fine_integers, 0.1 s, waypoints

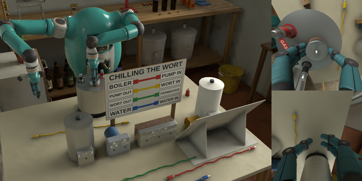R 391 -454 973, 0 0 -100, -100 -9 0, 21, tips 0 -20 146, 12 19 147, -12 18 146. L 404 -128 1000, 0 0 -100, 95 -32 0, 55, tips 0 37 146, 12 -35 146, -12 -35 146. Base. Camera 1815 -509 1877, -76 35 -55, 40 91 2
39130,-45373,97267,-23192,21160,48,2110,0,-1986,14551,1152,1853,14696,-1152,1815,14623,40406,-12802,99997,25517,18270,1,5533,0,3738,14559,1151,-3541,14644,-1151,-3469,14633,0,0,0

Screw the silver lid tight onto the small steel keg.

39139,-45350,97266,-23257,21224,11,2120,0,-2006,14549,1152,1863,14691,-1151,1825,14618,40304,-12538,99797,27105,15909,7,4018,0,3411,14459,1152,-3266,14596,-1152,-3039,14630,21,-39,5
